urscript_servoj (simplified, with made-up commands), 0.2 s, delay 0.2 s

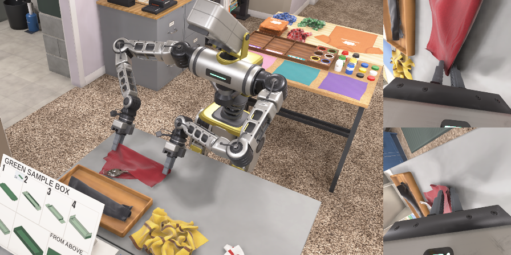R joints 61 79 -98 125 -156 46 -20, 404 -308 844, 59 4 -81, -80 -9 -59, 16. L joints 61 6 -99 105 24 -98 17, 384 -42 844, 58 5 -81, -81 -9 -58, 17. Torso joints 432. Base. Camera 1328 688 1952, -67 -44 -59, -58 81 5
right: servoj([1.0594, 1.3771, -1.7113, 2.1874, -2.7287, 0.8026, -0.3455])
right: rq_move(217)
left: servoj([1.0576, 0.1002, -1.7238, 1.8340, 0.4254, -1.7039, 0.2962])
left: rq_move(216)
set_torso([0.432])
set_base([0.000, 0.000, 0.0000])

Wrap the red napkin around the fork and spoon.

right: servoj([1.0650, 1.3861, -1.7116, 2.1790, -2.7044, 0.7844, -0.3747])
right: rq_move(220)
left: servoj([1.0571, 0.1070, -1.7248, 1.8425, 0.4239, -1.7055, 0.2975])
left: rq_move(209)
